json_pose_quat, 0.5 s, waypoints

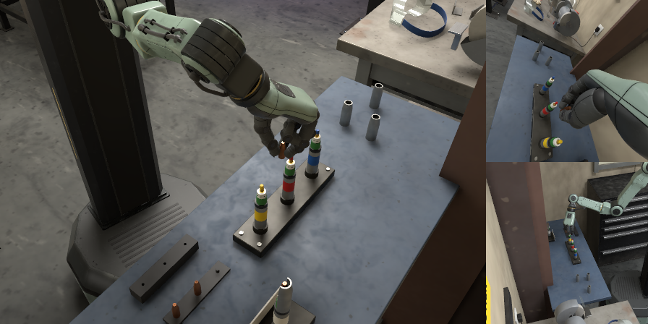R 620 75 194, 0 -1 -100, 29 96 0, 2, tips 20 44 148, 30 64 150, 8 67 150, -13 52 67. Base. Camera 1077 -351 767, -57 43 -70, 60 80 0
{"arm": {"position": [0.620, 0.075, 0.194], "rotation": [0.002, 0.148, 0.989, -0.003], "gripper": 0.002, "thumb": [0.020, 0.044, 0.148], "index": [0.030, 0.064, 0.150], "middle": [0.008, 0.067, 0.150], "ring": [-0.013, 0.052, 0.067]}, "base": [0.000, 0.000, 0.000]}

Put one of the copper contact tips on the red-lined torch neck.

{"arm": {"position": [0.613, 0.106, 0.180], "rotation": [-0.002, 0.122, 0.993, 0.000], "gripper": 0.001, "thumb": [0.019, 0.049, 0.147], "index": [0.030, 0.062, 0.149], "middle": [0.008, 0.063, 0.148], "ring": [-0.013, 0.052, 0.068]}}
